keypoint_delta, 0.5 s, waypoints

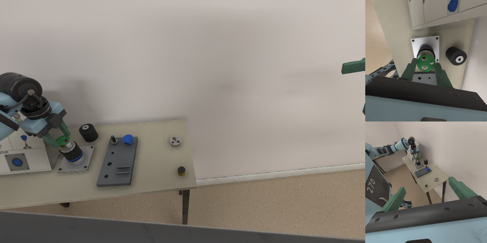R 308 167 249, -86 41 30, 31 -4 95, 110. L -423 465 368, 0 100 -1, 22 1 98, 45. Base. Head 4 46. Camera 601, 0 72 70, 100 0 0

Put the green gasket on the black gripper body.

R500500500 L500514499500500491503500510 B500500500
